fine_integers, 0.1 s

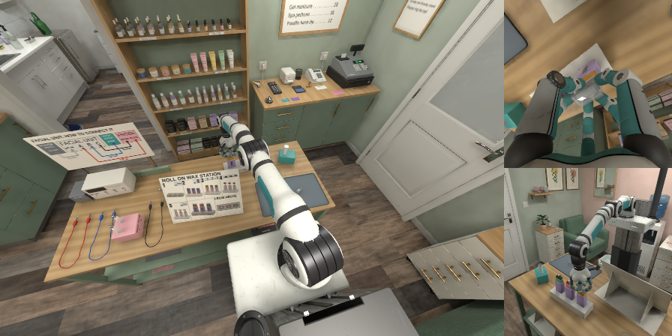R 772 126 175, -10 0 -100, 99 6 -10, 22, tips 0 -20 144, 28 -8 146, 11 15 143, -11 15 143, -28 -8 146. Base. Head -14 53. Camera 16 170 1002, 59 -15 -80, -25 -97 0
77234,12609,17521,-21006,-22368,993,2223,0,-2007,14381,2801,-849,14573,1081,1525,14340,-1051,1530,14296,-2806,-817,14576,0,0,0,-2490,9203

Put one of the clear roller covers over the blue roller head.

77222,12591,17567,-21001,-22363,994,710,0,-1314,14016,688,-259,13550,614,546,13840,-695,537,13785,-598,-301,13557,-25,14,-2,-2497,9202
